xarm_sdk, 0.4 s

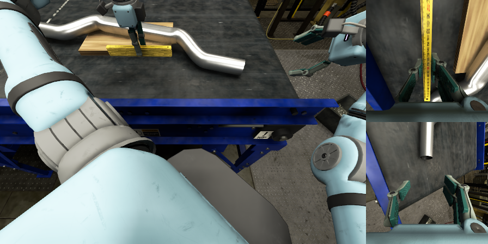R 557 83 176, 33 58 -75, 69 40 61, 78. L 315 519 112, 6 3 -100, 74 67 6, 16. Camera 69 49 435, 37 37 -85, 71 -71 0
right.set_servo_cartesian([556.7, 83.0, 176.4, 140.8, -15.4, 132.4])
right.set_gripper_position(550)
left.set_servo_cartesian([315.2, 518.8, 112.4, 176.4, 1.0, 132.2])
left.set_gripper_position(115)

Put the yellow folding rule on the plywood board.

right.set_servo_cartesian([556.5, 83.1, 176.3, 140.9, -15.4, 132.4])
left.set_servo_cartesian([337.5, 624.0, 113.4, 171.7, 0.0, 134.2])
left.set_gripper_position(2)
